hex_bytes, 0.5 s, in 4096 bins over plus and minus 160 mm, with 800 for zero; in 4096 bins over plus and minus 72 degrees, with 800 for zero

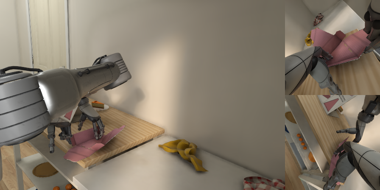R -327 489 871, 18 96 -21, 37 13 92, 74, tips 9 -10 133, 17 112 134, 7 47 80, -11 43 71. L -247 502 1037, -12 99 6, -92 -14 37, 104, tips 9 10 133, 25 -110 136, 7 -114 135, -12 -113 131. Base. Camera 527, 2 27 96, 100 -6 0

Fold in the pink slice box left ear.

74693A7777FF9577FE4B08008008007F78128048008008008008008007FF7FB8008008008001FA8008008008008008007FF81B80A800800800800800800
